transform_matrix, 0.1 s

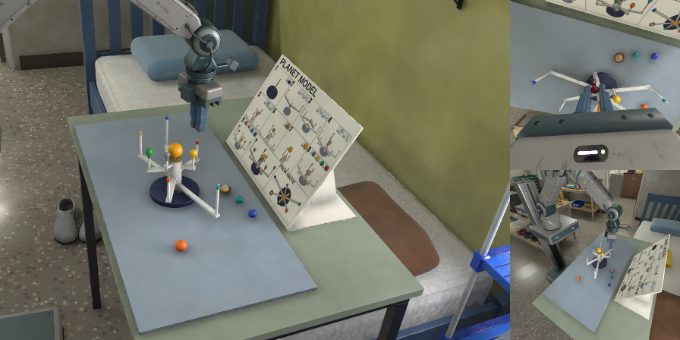R 631 36 176, -1 0 -100, 39 -92 0, 14. Base. Camera 327 -1138 865, 31 77 -56, 95 -31 9
matrix: 0.921 0.389 -0.008 0.631 0.389 -0.921 0.001 0.036 -0.007 -0.004 -1.000 0.176; gripper: 0.014
base: 0.000 0.000 0.000

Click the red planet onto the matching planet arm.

matrix: 0.922 0.387 -0.004 0.631 0.387 -0.922 0.000 0.036 -0.004 -0.002 -1.000 0.168; gripper: 0.000
